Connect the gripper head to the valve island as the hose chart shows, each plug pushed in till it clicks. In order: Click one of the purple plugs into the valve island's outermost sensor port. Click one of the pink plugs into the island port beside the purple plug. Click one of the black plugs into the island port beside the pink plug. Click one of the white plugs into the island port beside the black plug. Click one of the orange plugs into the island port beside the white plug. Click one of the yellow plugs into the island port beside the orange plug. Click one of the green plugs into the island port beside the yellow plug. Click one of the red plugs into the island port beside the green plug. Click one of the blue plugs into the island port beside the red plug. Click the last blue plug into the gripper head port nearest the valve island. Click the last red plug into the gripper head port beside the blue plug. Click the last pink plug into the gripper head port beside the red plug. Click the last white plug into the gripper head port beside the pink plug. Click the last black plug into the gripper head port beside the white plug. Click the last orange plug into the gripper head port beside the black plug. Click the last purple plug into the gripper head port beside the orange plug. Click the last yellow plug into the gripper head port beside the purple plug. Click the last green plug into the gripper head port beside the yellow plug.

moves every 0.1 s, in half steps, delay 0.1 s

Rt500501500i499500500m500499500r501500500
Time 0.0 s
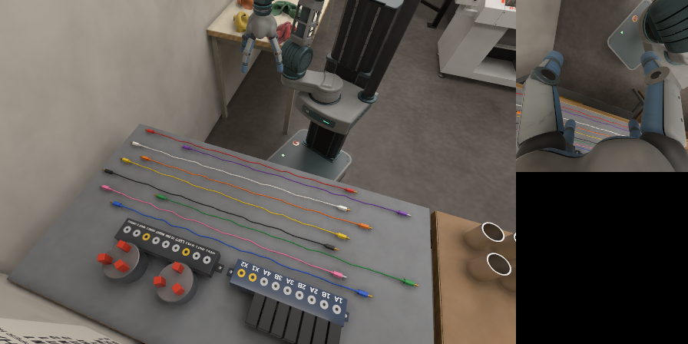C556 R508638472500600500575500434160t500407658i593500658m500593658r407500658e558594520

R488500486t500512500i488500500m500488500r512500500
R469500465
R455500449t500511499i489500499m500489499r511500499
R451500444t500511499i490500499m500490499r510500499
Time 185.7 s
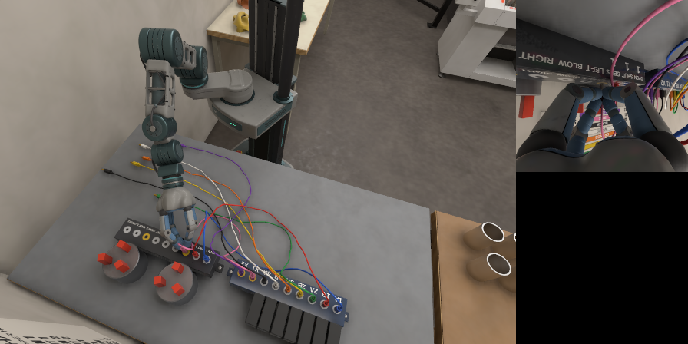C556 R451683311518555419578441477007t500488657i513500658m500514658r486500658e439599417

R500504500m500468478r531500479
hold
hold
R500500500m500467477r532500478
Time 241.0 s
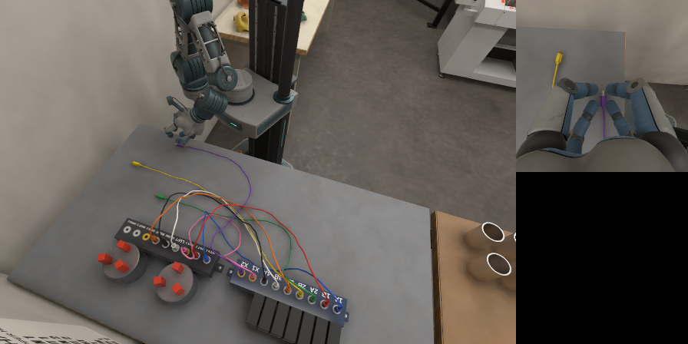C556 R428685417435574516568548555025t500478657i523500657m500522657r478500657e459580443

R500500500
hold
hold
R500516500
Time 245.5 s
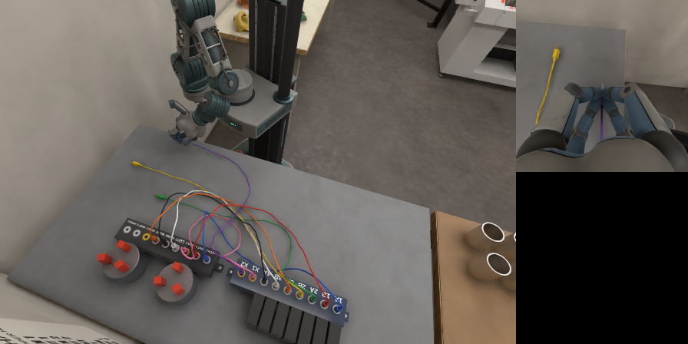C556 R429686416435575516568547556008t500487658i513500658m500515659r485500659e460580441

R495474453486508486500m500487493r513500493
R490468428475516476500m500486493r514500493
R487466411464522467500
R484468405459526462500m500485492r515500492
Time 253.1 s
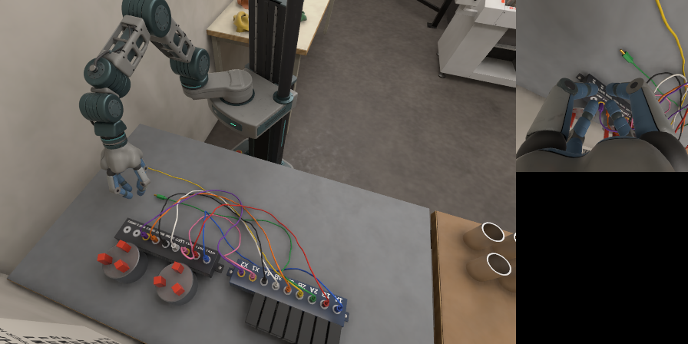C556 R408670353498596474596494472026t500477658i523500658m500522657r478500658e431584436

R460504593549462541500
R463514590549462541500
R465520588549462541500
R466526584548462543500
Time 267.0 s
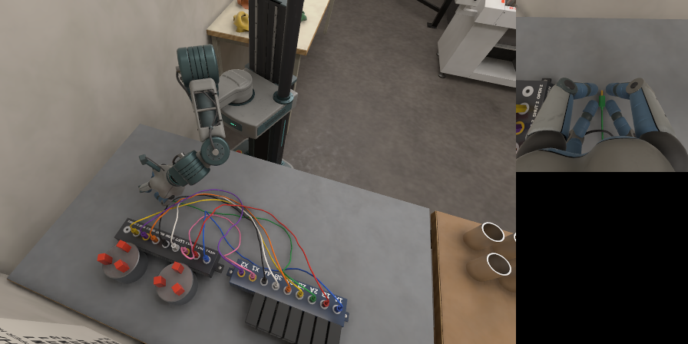C556 R421685357437575521572547551026t500477657i522500658m500522657r477500657e467598396

hold
R500518500502500500500
R500534500e499522490
R500544500e497528490
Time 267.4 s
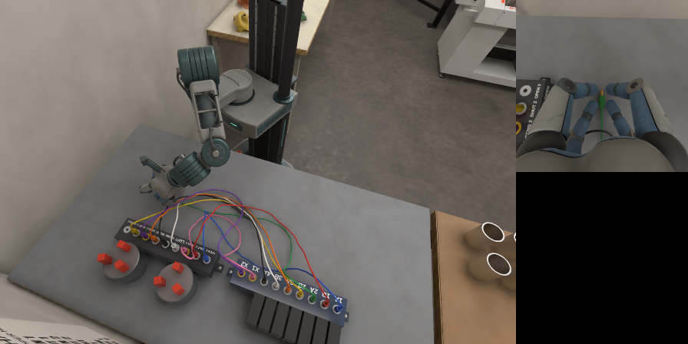C556 R421688357436574521572547551026t500477657i522500658m500522657r477500657e467600394

R500542500
R500534500
R500524500
R500514500
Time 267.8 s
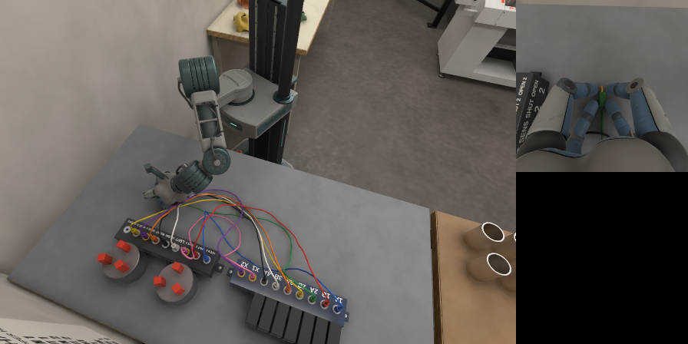C556 R421695357436574521572547551026t500477657i522500658m500522657r477500657e467604392

R500504500
R500500500
Rt500504500i495500500m500495500r504500500
hold
Rt500505500i495500500m500495500r504500500
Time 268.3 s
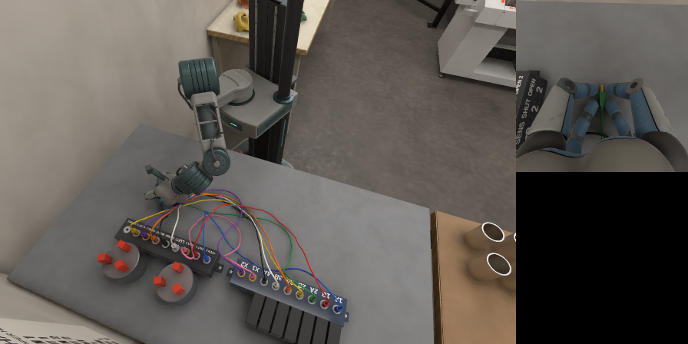C556 R421696357437574521572547551021t500480657i520500658m500520658r478500657e467604392

Rt500505500i494500500m500495500r505500500
Rt500505500i495500500m500494500r505500500
Rt500505500i494500499m500493499r506500499
Rt500505500i494500500m500492499r507500499
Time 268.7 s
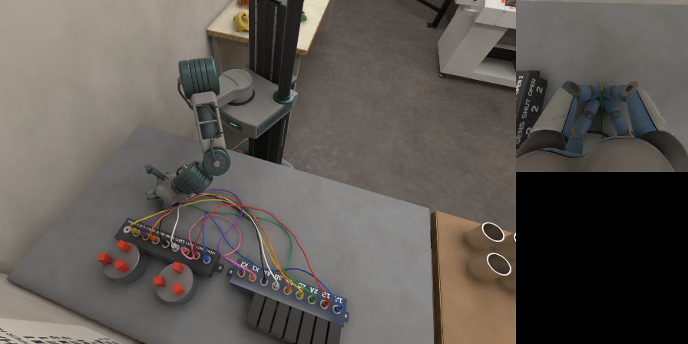C556 R421696357437574521572547551012t500486657i514500658m500517659r481500659e467604392

Rt500505500i495500500m500491498r508500499
Rt500505500i495500500m500490498r509500499
Rt500506499i493500499m500489497r510500497
Rt500507499i492500499m500488497r512500497
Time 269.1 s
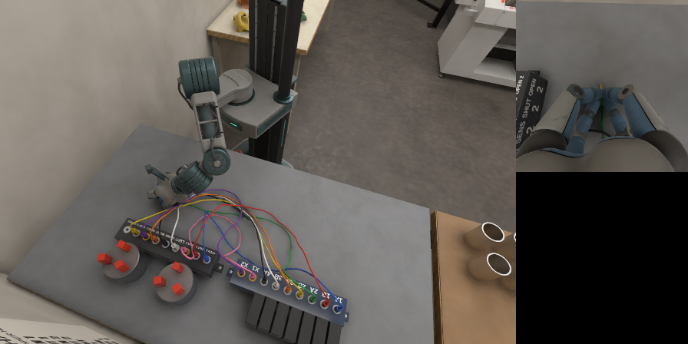C556 R421696357437574521572547551007t500489659i511500659m500516661r482500661e467604392

R498500500t500508499i491500499m500487497r512500497
Rt500499498i502500497m500496495r507500496
R498500502t500498497i502500497r508500495
Rm500495493r509500494
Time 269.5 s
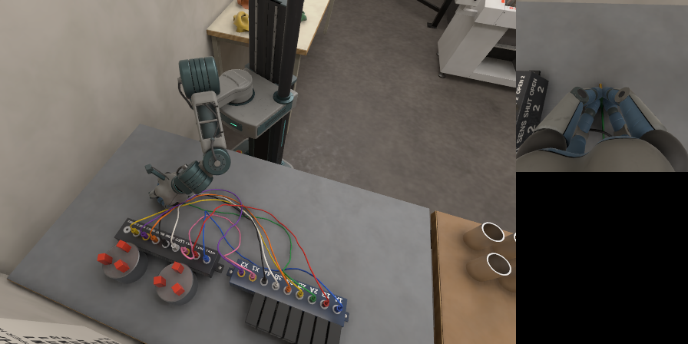C556 R421695357437574521572547551008t500489659i511500660m500516661r482500661e467604392

Rm500495494r508500494
Rm500494495r507500495
R500494498m500493496r508500496
R500486500m500492496r508500496
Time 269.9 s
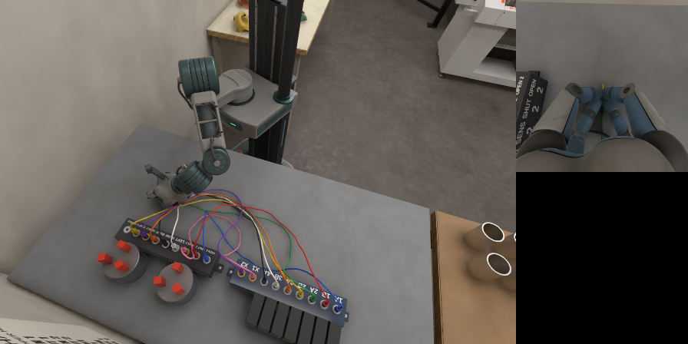C556 R421695357437574521572547551009t500488657i513500658m500516657r485500658e467604392

R500478500m500491496r509500496
R502470500m500490496
R502466498m500489496r510500496
R502466498m500488496
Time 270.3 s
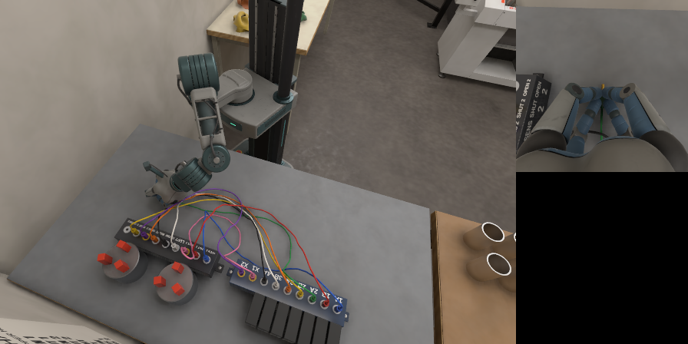C556 R421690357437574521572547551009t500488657i513500658m500516657r485500658e467601394

R502478500m500488496r511500495
Rm500487495
Rr512500495
Rm500487494r513500494
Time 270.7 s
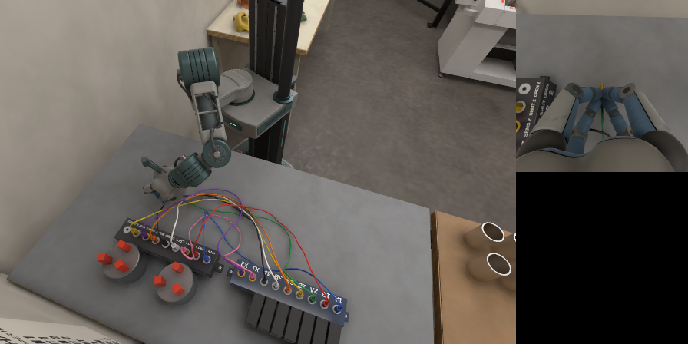C556 R422686357437574521572547551008t500488657i513500658m500515659r485500658e467599395

Rm500486494
Rr514500493
R500496500498502500500m500485493
R496480499493506493500m500485492r515500492
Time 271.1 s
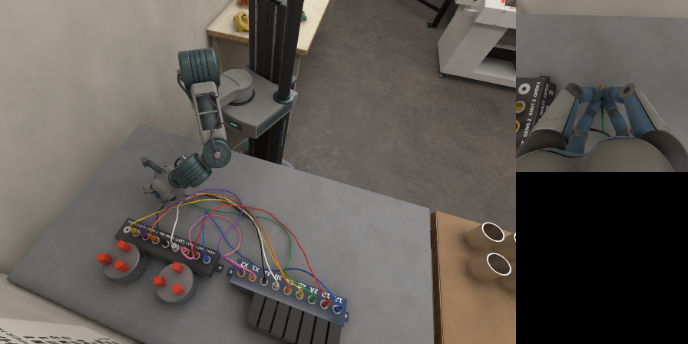C556 R422687357437574521572547551008t500488657i513500658m500514659r485500659e467599395

R492462499484510486500r516500492
R485454494473516474500
R481454489464522467500m500484491r517500491
R478458483459524462500
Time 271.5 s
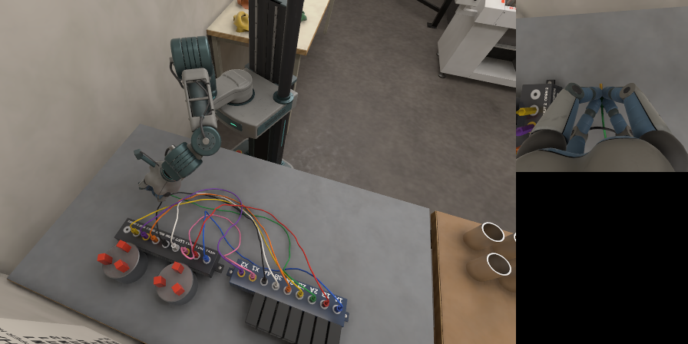C556 R420679356449584515582543537007t500488657i513500658m500514659r485500659e457591405

R477464480457524461500m500483490r518500490
R477472480459526462500
R477478478459526460500m500483490r519500490e426490576
R475482476457524459500
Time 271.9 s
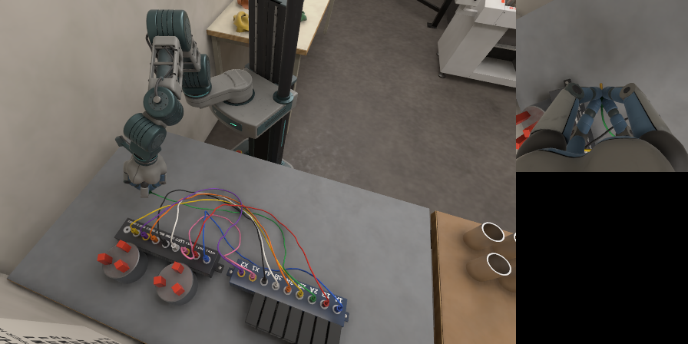C556 R416673351473596495596527510007t500488657i513500658m500514659r485500659e443586421

R473484476455524459500m500482489r520500489
R476488472455526459500
R478492473457526459500m500481489
R478496473457524459500r521500488
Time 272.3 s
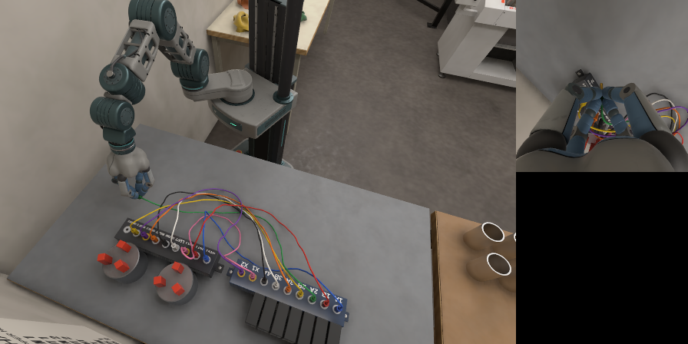C556 R412670345496595468599500488007t500488657i513500658m500514658r486500659e431585432

R476502472457524459500m500480488
R476508470457524459500
R478512469455524459500r522500487
R479520467457524459500m500479488
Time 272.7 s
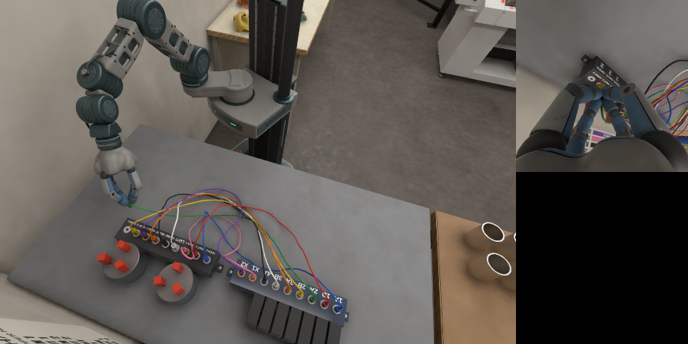C556 R407670338513580441591468475007t500488657i513500658m500514658r486500658e421589436

R481528467461522464500
R485534467472518474500m500478487
R490536474482512483500r523500486
R495536479
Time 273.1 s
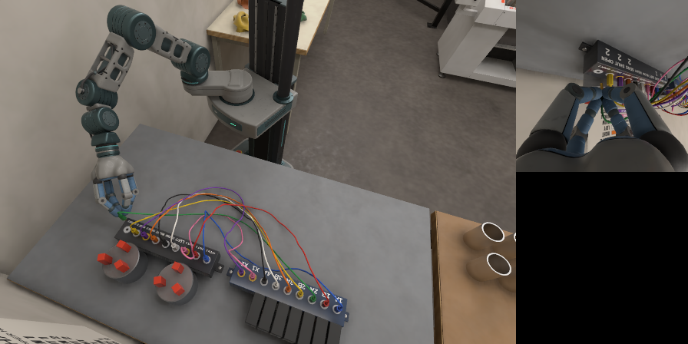C556 R404675331518560422578443474007t500488657i513500658m500514658r486500658e414597433

R496532487496502497500
R501518494m500477486r524500485
R500506498498500500500
R502500500m500476486r525500485
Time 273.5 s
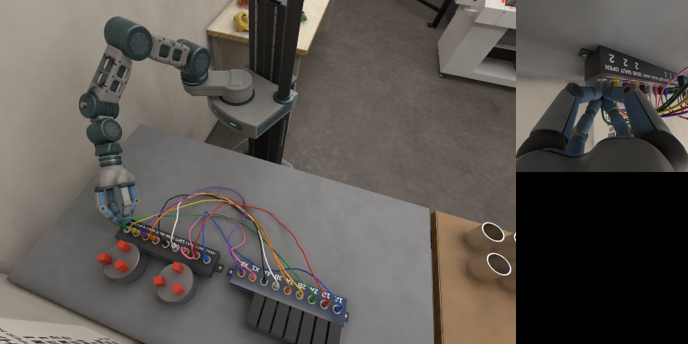C556 R403680328518558421576440474007t500488657i513500658m500514658r486500659e412600430

R500500500m500476485r525500484
Rm500475485r526500484
hold
R500502500r526500483
R500506500m500474484r527500483
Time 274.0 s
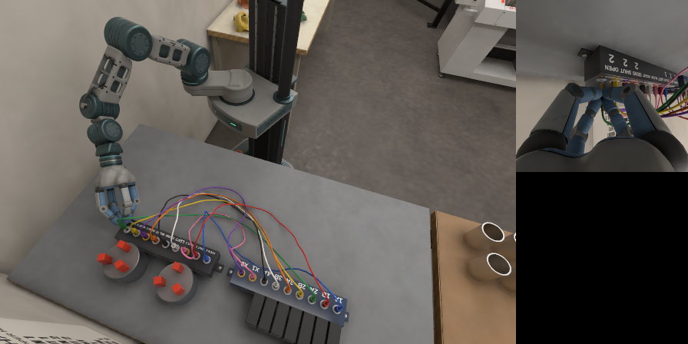C556 R403680328518558420576440475008t500488657i513500658m500514658r486500659e412600430

R500508500498500500500
R500506500m500473483r528500482
R500506502
hold
